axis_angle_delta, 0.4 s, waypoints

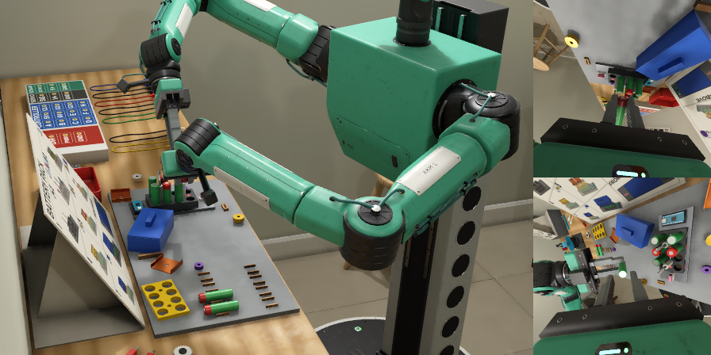R 516 -215 1037, 23 67 -71, -22 -67 -71, 30. L 535 -152 980, -23 -66 -71, 95 -33 0, 17. Camera 1294 1138 1767, -53 -71 -46, -81 59 3

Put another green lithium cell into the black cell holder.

right position: 0.4 1.6 -1.7; rotation: 0.44 -0.90 0.01 0.2; gripper: 2.7
left position: 0.0 -0.3 0.1; rotation: -0.12 -0.01 0.99 0.3; gripper: 0.0
